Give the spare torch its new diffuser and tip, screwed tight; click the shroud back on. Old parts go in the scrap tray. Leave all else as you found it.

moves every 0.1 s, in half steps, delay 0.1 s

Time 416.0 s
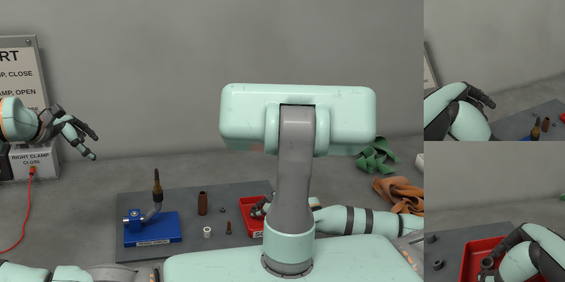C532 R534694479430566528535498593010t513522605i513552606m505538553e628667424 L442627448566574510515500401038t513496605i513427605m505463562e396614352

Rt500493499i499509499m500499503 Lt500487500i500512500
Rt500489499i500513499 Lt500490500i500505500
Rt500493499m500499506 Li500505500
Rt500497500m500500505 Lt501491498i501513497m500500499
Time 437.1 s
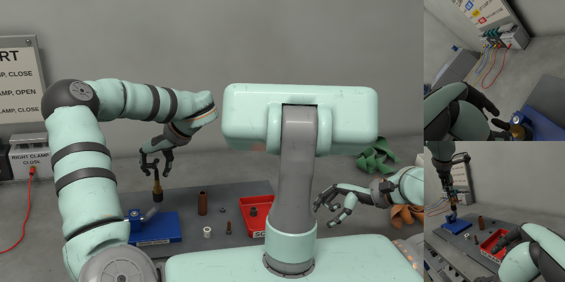C532 R566665440431564466456500590025t513513604i513566605m505537562e661643384 L473654464500600500599500485016t513481604i513441605m506463562e444586413

L498496496499604497500
L497498498498604499500
L497498498500602500500
L498498499501602498500
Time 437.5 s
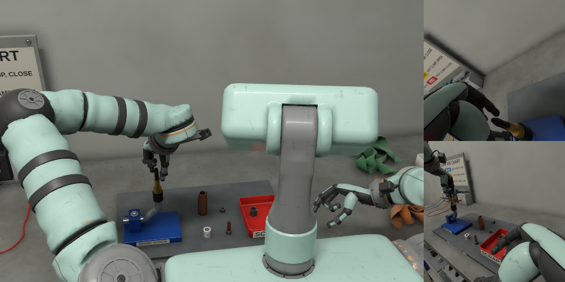C532 R566665440431564466456500590025t513513604i513566605m505537562e661643384 L473654464499600499557500418016t513481604i513441605m506463562e428587403

L497498498499578497500
L497498498500536496500
L497498501
hold
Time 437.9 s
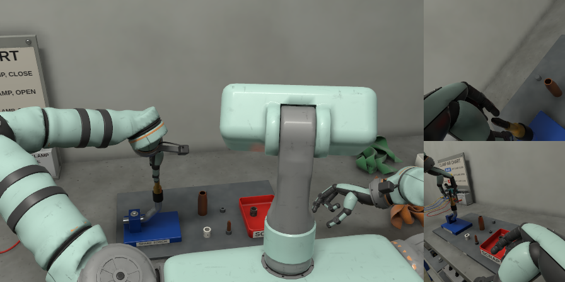C532 R566665440431564466456500590025t513513604i513566605m505537562e661643384 L473654463499600500505500400016t513481604i513441605m506463562e417592395

L498496499500498500500
hold
hold
L498498496t500495500i500504500
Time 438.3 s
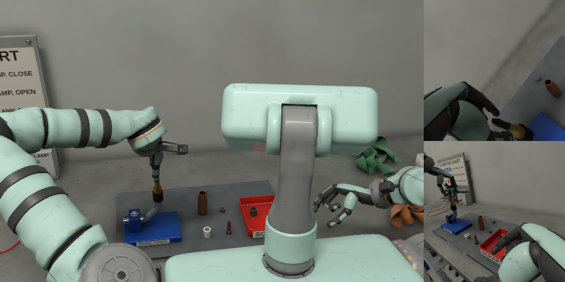C532 R566665440431564466456500590025t513513604i513566605m505537562e661643384 L473654464500600500505500400016t513481604i513441605m506463562e417592395

hold
Lt500495500
Lt500496500i500504500
Lt500496500i500504500
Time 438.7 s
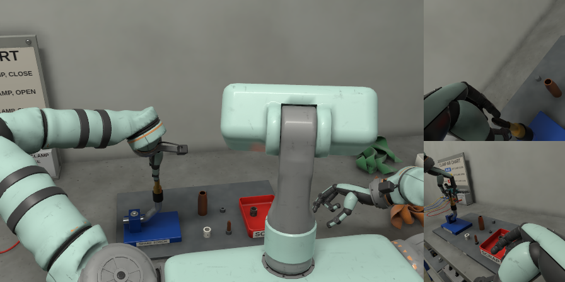C532 R566665440431564466456500590025t513513604i513566605m505537562e661643384 L473654464500600500505500400009t513476604i513445605m506463562e417592395

Lt500496500i500504500
Lt499496500i500504500
Lt499496500i500504500
Lt499496500i500504500
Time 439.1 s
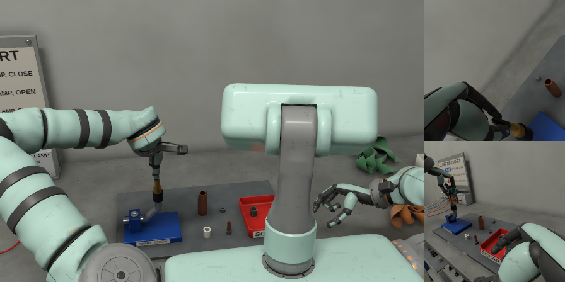C532 R566665440431564466456500590025t513513604i513566605m505537562e661643384 L473654464500600500505500400003t513472605i513449605m506463562e417592395

Lt500495500i500505500
Lt501497499i501503499
L498498496t501493497i501507497m500500498
L498498496500476500500t501492496i501508496m500500497
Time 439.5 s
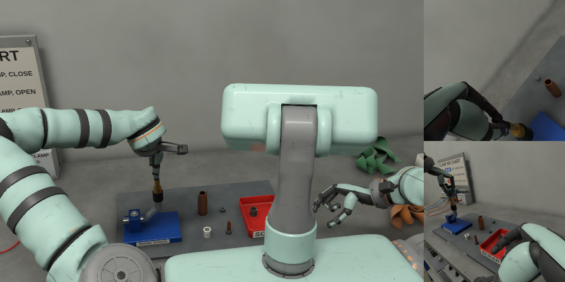C532 R566665440431564466456500590025t513513604i513566605m505537562e661643384 L473654464500600500505500400000t513470605i513451606m506463562e417592395

L498496496500434500500t501491497i502509497
L499496497500406500500m500500497
L499496497500396500500
L499496497499394502500m500500497
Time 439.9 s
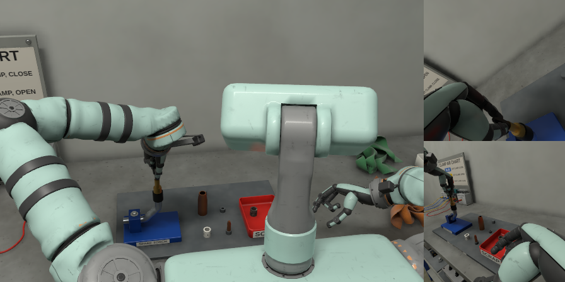C532 R566665440431564466456500590025t513513604i513566605m505537562e661643384 L472654463501600500547500412000t513469604i514452605m506463559e424589401

L498496499501396503500
L498496499501396503500
L498498496500394500500i500508497m500500498
L497498498500394500500
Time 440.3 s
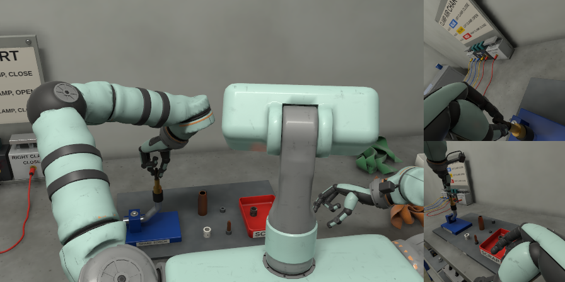C532 R567665440431564466456500590025t513513604i513566605m505537562e661643384 L473654463500600500598500482000t512470604i515453605m506463556e441586411

L497498498499396502500
L498496496499398502500t503490497i501506498m500499498
L498498496502396501500
L498498496502396501500
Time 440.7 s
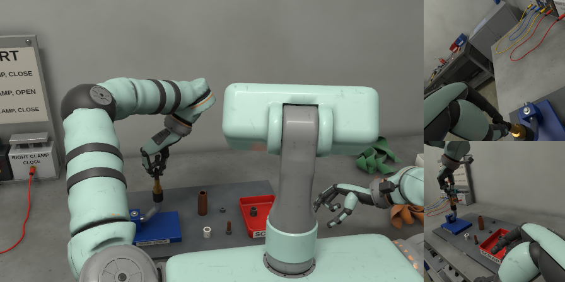C532 R567665440431564466456500590025t513513604i513566605m505537562e661643384 L473654463500600500580500559000t512470605i514453605m506463554e451590418

L497498498500398500500
L497498498501398498500
L497498498501396498500
L495498497500396500500
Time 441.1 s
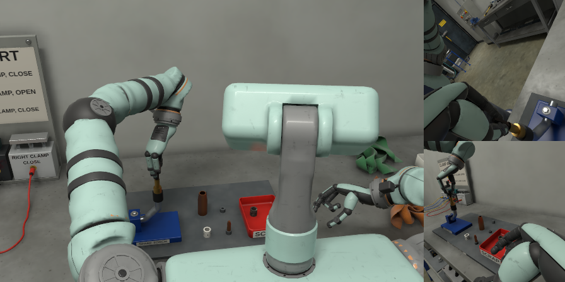C532 R567665440431564466456500590025t513513604i513566605m505537562e661643384 L473654464500600500523500597000t512469604i514452605m506462553e450598422

L496500495500398500500e429552485
L496500495501396498500
L496498495501394498500
L496498495501396498500
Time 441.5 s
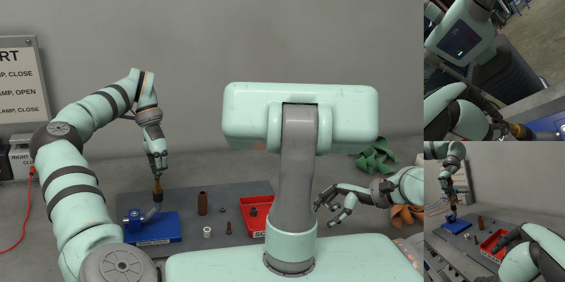C532 R567665440431564466456500590025t513513604i513566605m505537562e661643384 L473654464499600500438500578000t512469604i514452605m506462553e435609419

L498498496504396498500
L498498496504394498500
L498498496502394497500
L498498496502396497500
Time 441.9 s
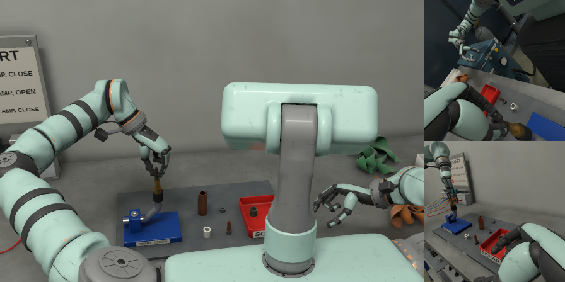C532 R566665440431564466456500590025t513513604i513566605m505537562e661643384 L473654464499600499400499509000t512469604i514452605m506462553e417618407

L498498496503396499500e454506442
L499498497504420498500
L499498497504464498500
Lt504492498i501509497
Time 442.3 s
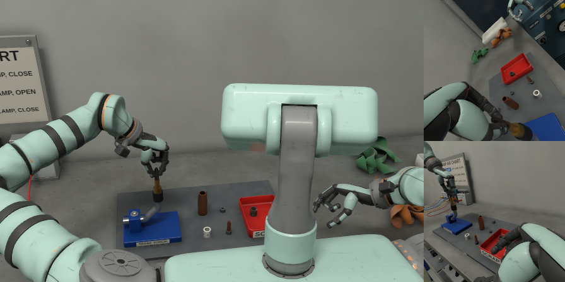C532 R566665440431564466456500590025t513513604i513566605m505537562e661643384 L472654463500600499414499449000t512468604i514451605m506462553e408619396

L499498497501500498500
hold
hold
L500498496502500501500t501496499i501505499
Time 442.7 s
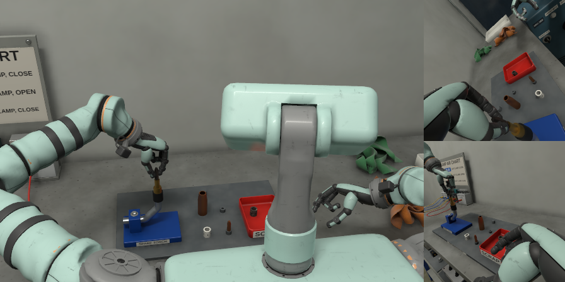C532 R566665440431564466456500590025t513513604i513566605m505537562e661643384 L472654464501600500416500446000t514468604i513451605m506462553e407619395

Lt499500500i500501500
L499498497t500501500i500499500
Lt501502500i500499500
Lt501502500i500498500
Lt500503500i499497500
Lt500509500i500492500m500501503
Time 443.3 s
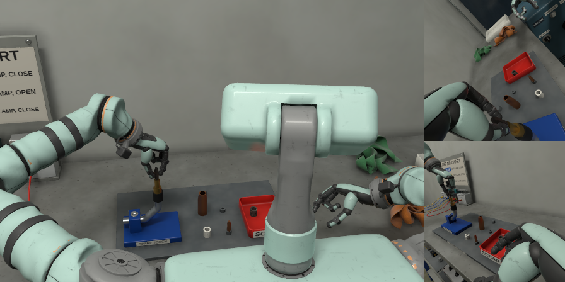C532 R566665440431564466456500590025t513513604i513566605m505537562e661643384 L472654463500600500416500446002t513470605i513449606m506462553e407619395

Lt500509500m500502504
Lt500507500m500501506
Lm500500505
Lm500499505
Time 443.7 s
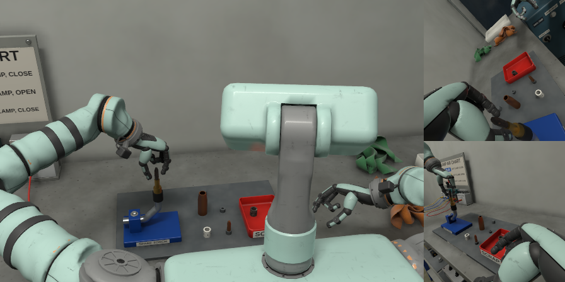C532 R566665440431564466456500590025t513513604i513566605m505537562e661643384 L472654463500600500416500446013t513479605i513442606m506464557e407619395

hold
hold
hold
L499498497500524500500
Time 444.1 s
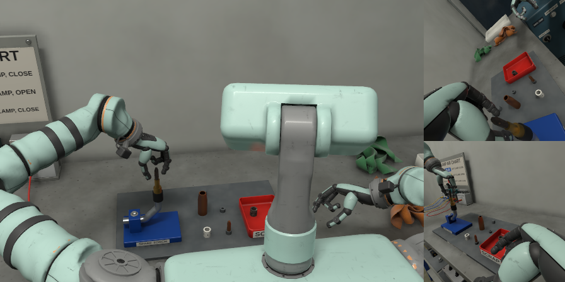C532 R566665440431564466456500590025t513513604i513566605m505537562e661643384 L472654463500600500416500446015t513480605i513441606m506463562e407619395

L499498497500566500500
L498498499500594500500
L500498500500604500500
L501498498499606502500
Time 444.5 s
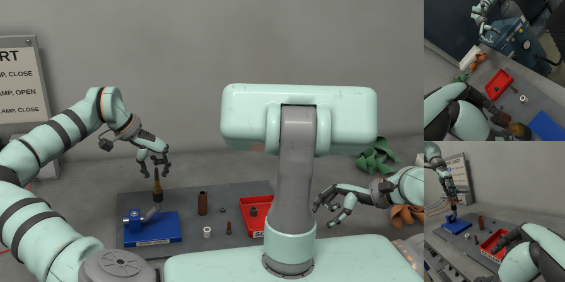C532 R566665440431564467456500590025t513513604i513566605m505537562e661643384 L472654463500600500400500496015t513480605i513441606m506463562e411620401

L502496497499604502500
L502496497499604502500
L500496496499606502500
L500496496499606502500
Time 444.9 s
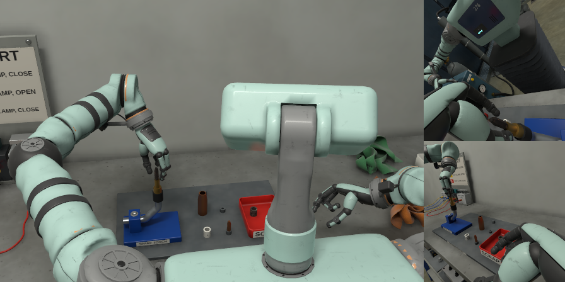C532 R566665440431564466456500590025t513513604i513566605m505537562e661643384 L472654464501600500428500569015t513480605i513441606m506463562e426615414

L499496497501604503500
L499496497501604503500
L499496497501604503500
L498496496501604503500
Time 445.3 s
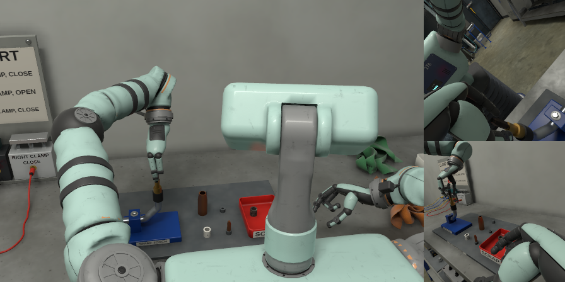C532 R566665440431564466456500590025t513513604i513566605m505537562e661643384 L473654464501600500500500600015t513480605i513441606m506463562e445603421

L496496495501606503500
L496496495501606503500
L495496497502604501500
L497496498502604501500
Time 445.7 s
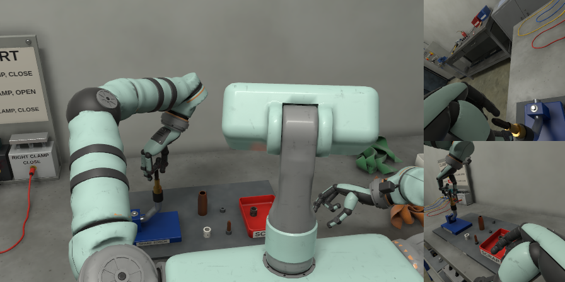C532 R567665440431564466456500590025t513513604i513566605m505537562e661643384 L473654463500600500573500569015t513480605i513441606m506463562e453593420

L499496497502604501500
L499496497500604500500e462478473
L497498498500602500500
L497498498500602500500
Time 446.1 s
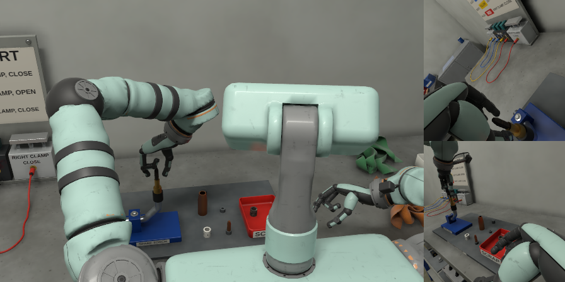C532 R567665440431564466456500590025t513513604i513566605m505537562e661643384 L473654463500600499600500495015t513480605i513441606m506463562e447586414

L498498496501604498500
L498496496501602498500
L498496496500602500500
L498498499498602499500
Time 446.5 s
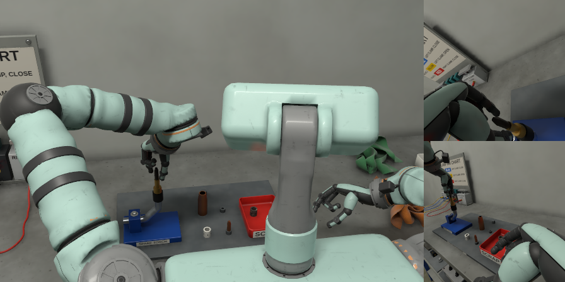C532 R566665440431564466456500590025t513513604i513566605m505537562e661643384 L473654463499600500566500424015t513480605i513441606m506463562e433584405

L498498499499602497500
L497498498499578497500
L494498498501536498500
hold
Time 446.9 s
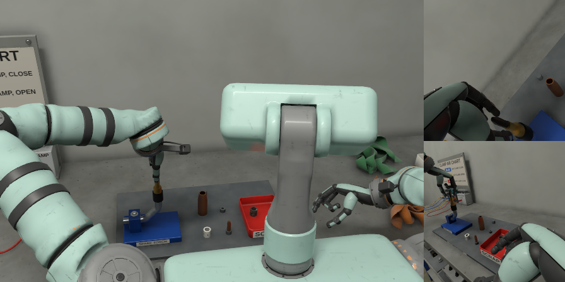C532 R566665440431564466456500590025t513513604i513566605m505537562e661643384 L473654463499600500506500400015t513480605i513441606m506463562e418589395

hold
hold
Lt500494500i500507500
hold
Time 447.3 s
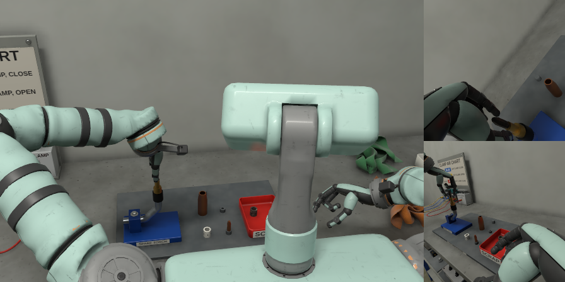C532 R567665440431564466456500590025t513513604i513566605m505537562e661643384 L473654464499600500505500400015t513480605i513441606m506463562e417590394

Li500507500
L499496497498500499500t499495500i500507500
Lt499495500i500507500
Lt500495500i501508500
